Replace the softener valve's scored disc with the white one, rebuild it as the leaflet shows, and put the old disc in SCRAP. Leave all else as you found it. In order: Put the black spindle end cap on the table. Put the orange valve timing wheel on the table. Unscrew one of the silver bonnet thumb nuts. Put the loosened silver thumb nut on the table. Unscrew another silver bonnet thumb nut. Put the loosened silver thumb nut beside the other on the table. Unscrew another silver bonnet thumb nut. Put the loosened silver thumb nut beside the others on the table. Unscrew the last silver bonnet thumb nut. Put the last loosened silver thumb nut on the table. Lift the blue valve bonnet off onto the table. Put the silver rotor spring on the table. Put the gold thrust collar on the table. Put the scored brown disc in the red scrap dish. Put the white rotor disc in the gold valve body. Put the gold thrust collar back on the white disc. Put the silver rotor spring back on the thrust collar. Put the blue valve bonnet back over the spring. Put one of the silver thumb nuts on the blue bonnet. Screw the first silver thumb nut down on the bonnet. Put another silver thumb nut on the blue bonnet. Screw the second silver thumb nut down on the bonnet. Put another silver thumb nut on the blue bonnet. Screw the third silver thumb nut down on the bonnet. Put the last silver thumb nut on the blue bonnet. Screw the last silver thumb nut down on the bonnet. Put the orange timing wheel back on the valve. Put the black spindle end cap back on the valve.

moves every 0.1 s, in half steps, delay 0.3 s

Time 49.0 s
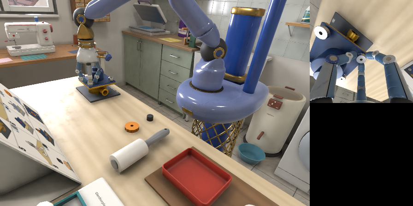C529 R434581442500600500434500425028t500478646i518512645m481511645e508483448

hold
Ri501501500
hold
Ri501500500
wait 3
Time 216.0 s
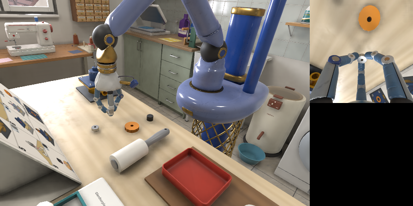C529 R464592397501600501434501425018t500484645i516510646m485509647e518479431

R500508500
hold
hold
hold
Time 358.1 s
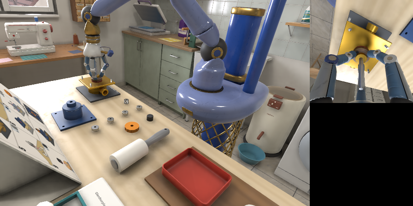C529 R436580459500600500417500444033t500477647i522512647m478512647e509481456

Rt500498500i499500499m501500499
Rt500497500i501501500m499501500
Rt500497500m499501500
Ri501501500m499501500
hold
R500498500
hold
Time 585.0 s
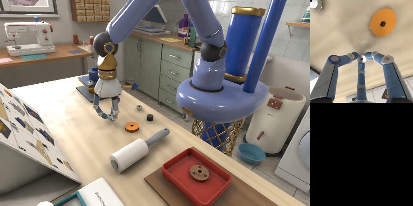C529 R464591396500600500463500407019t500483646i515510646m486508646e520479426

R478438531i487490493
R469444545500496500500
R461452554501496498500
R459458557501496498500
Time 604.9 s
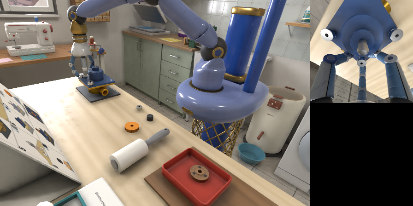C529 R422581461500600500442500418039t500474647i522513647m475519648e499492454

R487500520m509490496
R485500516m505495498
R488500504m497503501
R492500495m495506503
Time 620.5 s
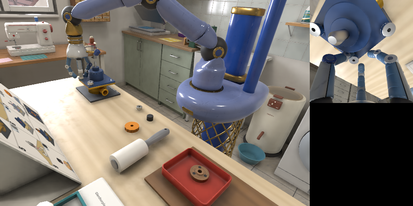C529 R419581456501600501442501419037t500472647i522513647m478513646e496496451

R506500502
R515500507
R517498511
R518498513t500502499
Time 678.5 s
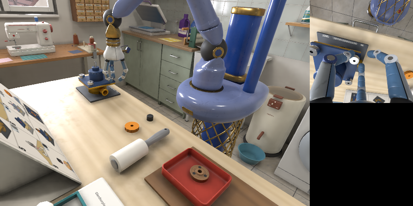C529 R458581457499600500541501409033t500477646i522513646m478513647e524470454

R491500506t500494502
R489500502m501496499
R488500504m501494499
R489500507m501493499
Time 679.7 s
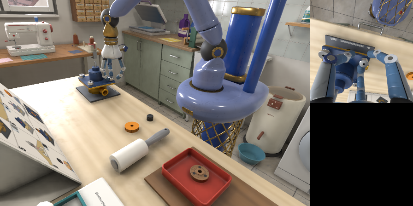C529 R454581462500600500541500409037t500475646i522513646m473511647e521472456

Rm507501499
R501500498m506503499
R501500491m506504499
R500500481500498500500m505505500
R500498474500490500500m504507500
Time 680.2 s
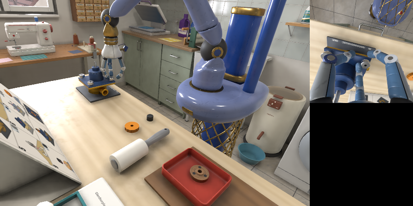C529 R454582463499600500541500409033t500475646i522513646m477506645e520472456

R502498471500480500500m503510501
R503500481500470500500m503511501
R500500493500464500500m502507500
R498500499500464500500m497501501
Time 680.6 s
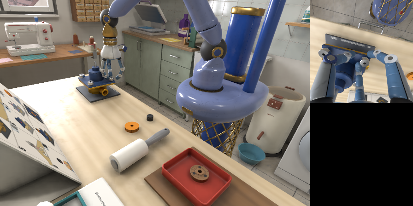C529 R454581459499600500545501411033t500475646i522513646m478506645e520472455

R500498500500466500500m496499501
R500498500500478500500
Rm498499500
R500500500500498500500
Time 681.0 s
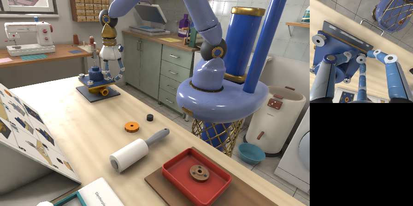C529 R454582457499600500568501427034t500475646i522513646m479514646e521472456

hold
Rt500502500i499499500m501499500
Rt500505500i496498500m504498500
hold
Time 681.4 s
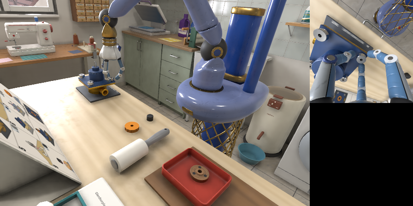C529 R454581458499600500571501430035t500475646i522513646m478513646e521472457

Rt500505500i496498500m504498500
Rt500505500i496498500m504497500
Rt500505500i496498500m504497500
Rt500499500i496498500m504497500
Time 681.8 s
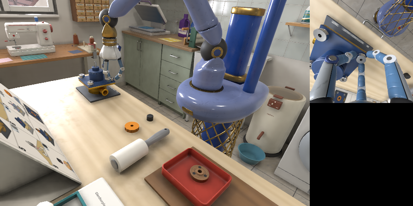C529 R454581458499600500571501430026t500480646i518511646m481511646e521472457

Ri496497500m499500500
Rt500505498i497498498m504497498
Rt500512495i490494494m511493494
Rt500514495i487493492m515492492
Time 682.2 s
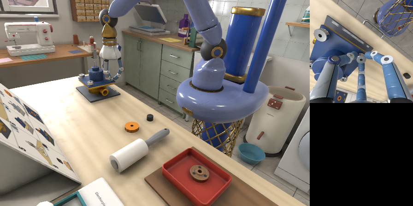C529 R454581458499600500571501430022t500480647i515509647m483510647e521472457

R498500499500508500500t500512495
R499500497500518500500
R501500498500522500500m513491493
R501498498500524500500t500512494i485492492m514490492
R500500500500524500500t500514494i483492491m516488491
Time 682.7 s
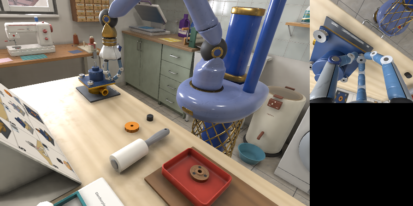C529 R454582458499600500566501425019t500483646i514508646m485510646e520472456

R500500500498524499500t500512494i485493492m514489492
R500500500498524499500t500511495i487495493m512490493
R500500500500524500500
R501500498500522500500
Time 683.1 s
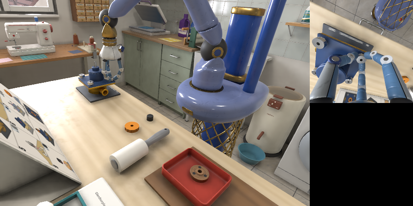C529 R454582458500600500552500415018t500483646i515508646m485510646e520472455

R501500498500522500500
R500500500500524500500t500512495i486494493
R500500500500524500500t500511495i487495494
R500500500500522500500
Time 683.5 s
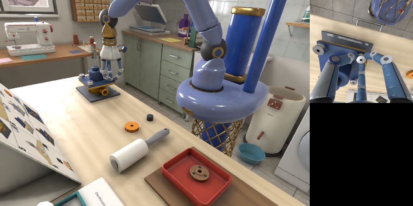C529 R454582458500600500537500407018t500483646i514508646m485510646e520472454

R500500500500522500500
R500500500500524500500
R500500500500524500500
R500500500500522500500
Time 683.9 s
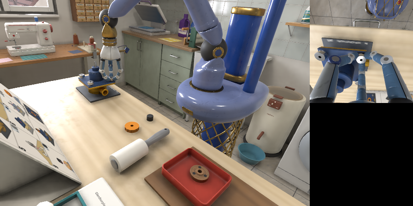C529 R454582458500600500521500402019t500483646i515508646m485510646e520472453

R500500500500522500500
R500500500500516500500i486496494m511489494
Rt500513494i484495492m513488492
Rt500514493i482495491m514486491
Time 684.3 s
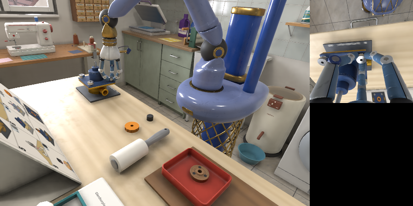C529 R454582458500600500504501400019t500483646i515508646m485511646e520472452

Rt500515492i480493489m516485489
hold
Ri481493490
hold
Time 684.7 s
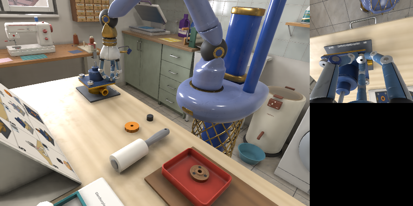C529 R454582458500600501501501400018t500484646i514508646m485511646e520472452

hold
Rt500508496i489496495m510491495
Rt500501500i499500500m501499500
Rt500499500i501500500m499500500
Rt500499500i501501500m499501500
Rt500498499i501501499m498501499
Rt500498500i502502500m498501500
Rt500496500i503502500m496502500
Rm498501500
Ri502502500m498500500
Rt500499500i502501500m499499500
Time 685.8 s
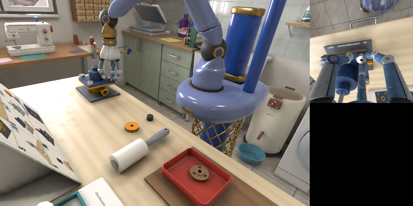C529 R454582458500600500501500400026t500479646i518510646m482513646e520472452

R500498500500478500500t500499500
R500498500500436500500m499499500
R500500500500402500500
R500500500500390500500
R500500500500410500500e499500513
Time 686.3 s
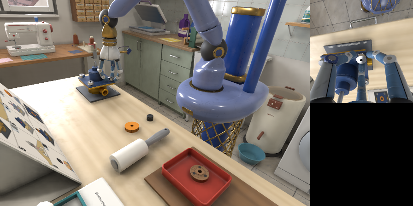C529 R454581457500600500514501401031t500477646i520512646m480512646e520472454

R500500500500452500500
hold
hold
Rt500502500i499500500m502499500
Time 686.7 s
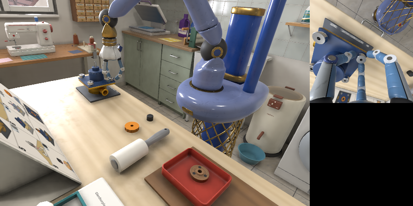C529 R454582458499600500573500432031t500476646i521512646m479512646e520472457

Rt500505500i496498500m504498500
hold
Rt500505500m504498500
Rt500499500i496498500m504498500
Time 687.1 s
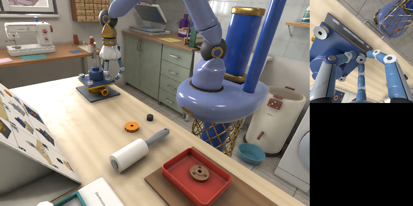C529 R454582458499600500575501433026t500479646i519511646m482511647e520472457

Rt500499500m504497500
Ri496498500m500500499
R500500500500508500500t500506498i495497497m506496497
R499500502500518500500t500512495i488493493m513492492
R500500500500522500500t500512495i487493492m515491492
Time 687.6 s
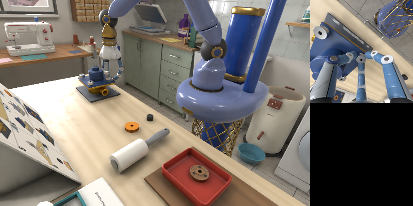C529 R454582457499600500575501433022t500479647i516509647m484509647e520472457

R500498500500522500500
R500498500500522500500i488494494m513491493
R500498500500522500500
R500498500500522500500i487496494
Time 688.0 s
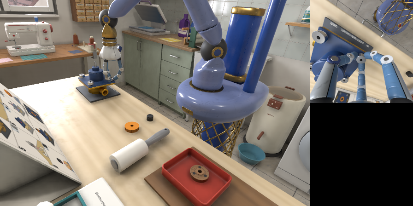C529 R454582457500600500564501423019t500482646i515507646m485510646e520472456

R500498500500522500500t500511495i485496493m512489493
R502498501500522500500t500512495i483496492m513487492
R502498501500524500500t500513494i481495490m515485490
R500498500500524500500t500514493i481495490m516484489
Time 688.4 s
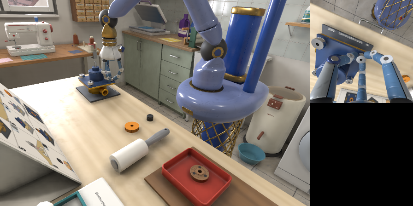C529 R454582457500600500551501414019t500482646i516507646m487511646e520472455

R500498500500522500500i481495490
R500498500500516500500i481496490
R500498500500512500500
R499498502500508500500i480497490m515483489
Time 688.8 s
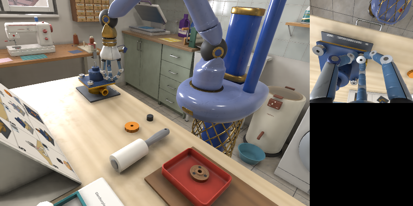C529 R454582457500600500536501407018t500483646i515506646m487511646e520472454

R499498502500508500500
R500498500500508500500
R500498500500508500500
R500498500500508500500i480498490m514482489
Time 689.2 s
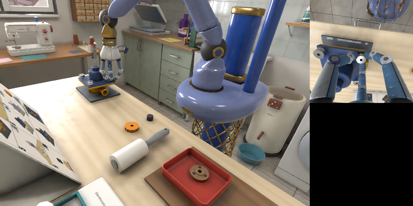C529 R454582457500600500529500404018t500483646i515507646m487511646e520472453

R500500500500498500500
hold
hold
Ri480498490m514481488
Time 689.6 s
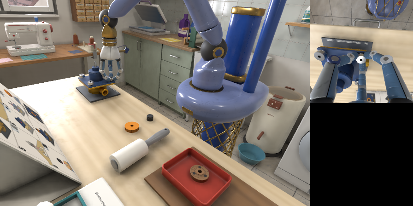C529 R454582457500600500527500404018t500483646i515507646m486511646e520472453

hold
Rt500510496i486497494m511487493
Rt500503499i496499499m503496499
Rt500499500i501500500m500501500
Rt500499500i501501500m499501500
Rt500498499i501501499m498500499
Rt500498499i501501499m498500499
Rt500494500i505504500m494502500
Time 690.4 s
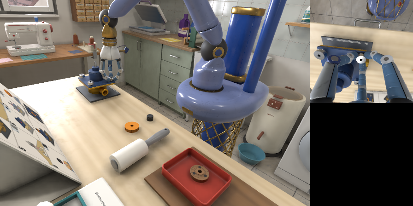C529 R454582457500600500528500404022t500481646i517508646m485513647e520472453

Ri505504501m493501501
hold
Rm497500500
Ri501501500m499500500
hold
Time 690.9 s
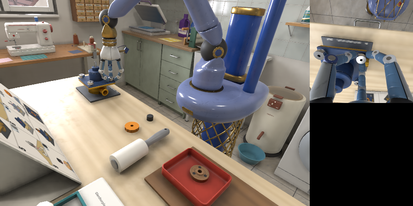C529 R454582457500600500528500404033t500475646i521512646m479513647e520472453

hold
R500496500
R500492500
R500488500
R502482501
R502474501
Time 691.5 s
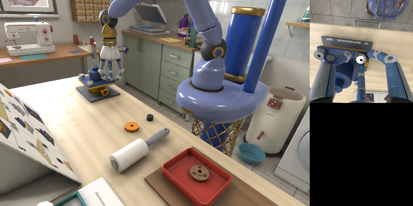C529 R454581457499600500528500404035t500475646i522513646m478513647e521472453

R500468500
R501462498
R502456494
R508460479
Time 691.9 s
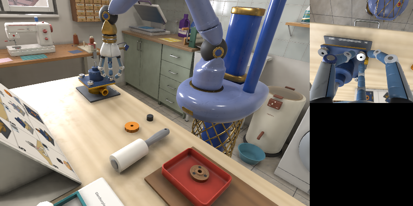C529 R454577458499600500528500404035t500475646i522513646m478513647e523470454

R516468463
R521482452
R525496445
R525502442500506500500
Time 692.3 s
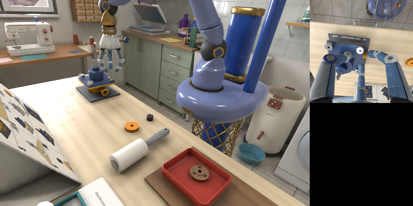C529 R455568455499600500528501404035t500475646i522513646m478513647e528467453

R526504441500514500500
R526504441498524499500
R526502443498532499500
R526502443500536500500
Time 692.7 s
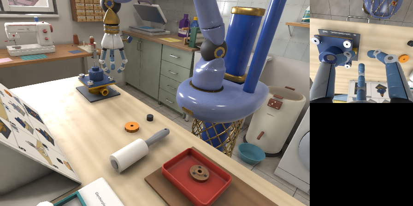C529 R460567443499600501525501403035t500475646i522513646m478513647e532466449

R527504442500538500500
R526506441498538499500
R525508442498538499500
R525508442498538499500
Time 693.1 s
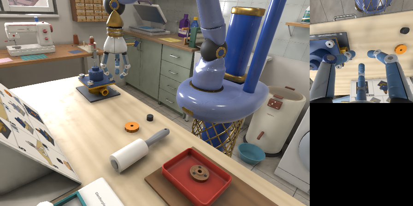C529 R466568430499600501501501400035t500475646i522513646m478513647e536465446

R525510442500540500500
R525512445500540500500
R525514445498538499500
R524516444498538499500
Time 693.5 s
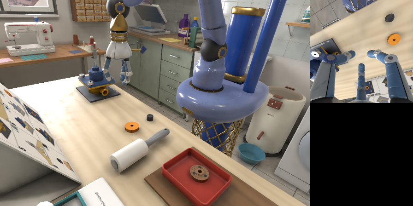C529 R471570418500600501473500404035t500475646i522513646m478513647e537465441

R524518444500538500500
R524520444500538500500
R524522447498538499500
R523522448498536499500
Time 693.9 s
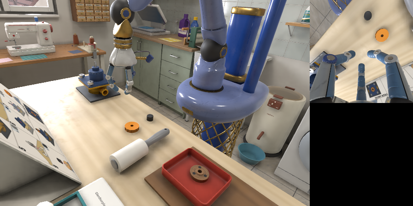C529 R477574404500600501443501418035t500475646i522513646m478513647e537466436

R522522450498534499500
R518526460499530502500
R514530471499522502500
R509532482500512500500
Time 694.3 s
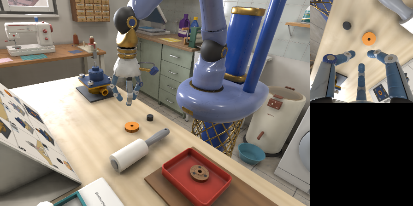C529 R481578394501600501425501434035t500475646i522513646m478513647e537468429

R506532490
R503526495
R501520498
R499514502
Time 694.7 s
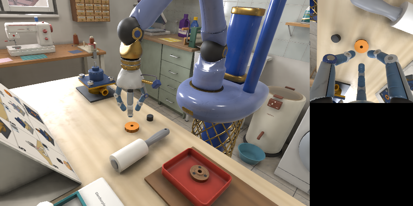C529 R484585388500600501416501445035t500475646i522513646m478513647e535471424

R499508502
hold
R500500500
hold
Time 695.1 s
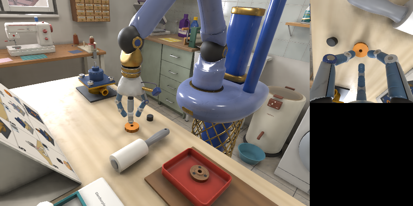C529 R484589388501600501417501445035t500475646i522513646m478513647e534472423

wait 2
R502502501t500494500i505503500m495503500
R502506501t500488500i510506500m490505500
R504512500t500486500i513507500m488507500
R504516500
R504518500
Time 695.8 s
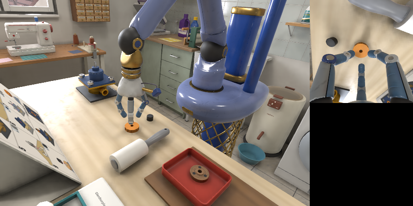C529 R484589388500600501417501445045t500469646i526515646m474516647e534472423

R502518501
R502520501
R500520500
R500518500
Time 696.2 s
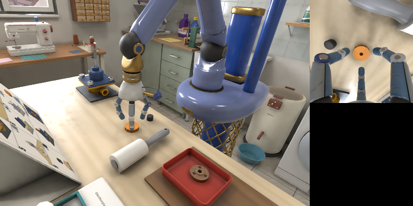C529 R485593388500600501417501445065t500460646i535520646m465521647e533474422

R500516500
R500512500
R500508500
hold
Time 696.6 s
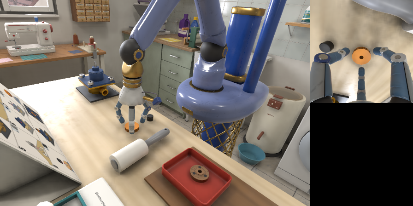C529 R485597388500600501417501445065t500459646i536520646m465521647e531475420

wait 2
Rt500504500i496498500m504497500
hold
R500500500t500504500i496498500m505497500
Rt500504500i496498500m505497500
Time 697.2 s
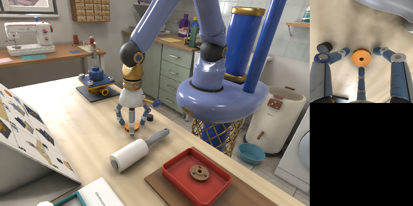C529 R485598388500600501417501445065t500459646i536520646m465521647e530476420

Rt500504500i496498500m505497500
Rt500504500i496498500m505497500
Rt500504500i496498500m505497500
Rt500504500i496498500m502499500
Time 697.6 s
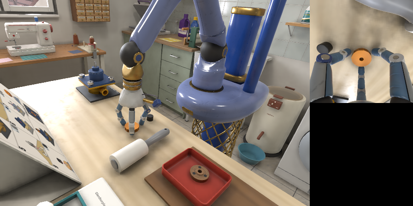C529 R485598388500600501417501445054t500465646i531518646m471517647e530476420

Rt500501500i499499500m502499499
Rt500506498i491495497m510494496
Rt500512496i483490493m518490492
Rt500516494i478488491m522488490
Ri479489491
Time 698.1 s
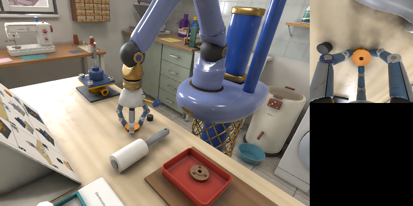C529 R485598388500600501417501445047t500468647i528516647m474515647e530476420

hold
hold
R500496500
R500490500
R500482500
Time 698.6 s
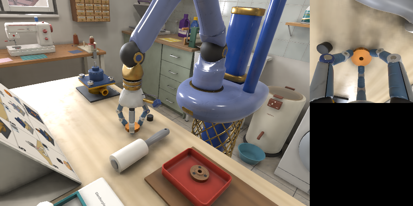C529 R485598388500600501417501445045t500469646i528515646m475514646e530476420

R500472500
R500462500
R499454502
R498446503
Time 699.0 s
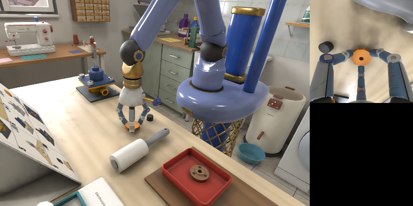C529 R485596388500600501417501445045t500469646i528515646m475514646e532474421

R495438508
R487434520
R477438533
R466448547
